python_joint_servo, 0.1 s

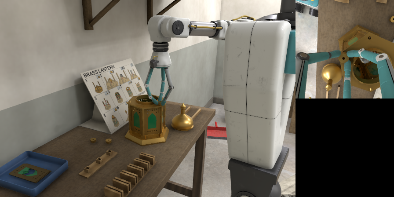R joints 91 65 -83 135 93 -94 82, 440 -240 175, 0 0 -100, 98 -21 0, 17, tips 0 -16 199, 11 5 198, -9 13 199. Torso joints 353. Base. Camera -82 499 511, 59 -74 -33, -79 -62 -1
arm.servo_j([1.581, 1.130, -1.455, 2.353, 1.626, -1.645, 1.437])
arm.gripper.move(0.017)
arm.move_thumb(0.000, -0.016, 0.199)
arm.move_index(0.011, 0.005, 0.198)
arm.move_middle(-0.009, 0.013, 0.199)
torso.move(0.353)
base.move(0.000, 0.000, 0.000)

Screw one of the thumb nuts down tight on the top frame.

arm.servo_j([1.592, 1.142, -1.466, 2.358, 1.629, -1.638, 2.094])
arm.gripper.move(0.002)
arm.move_thumb(0.000, -0.004, 0.195)
arm.move_index(-0.001, 0.006, 0.194)
arm.move_middle(-0.003, -0.009, 0.193)
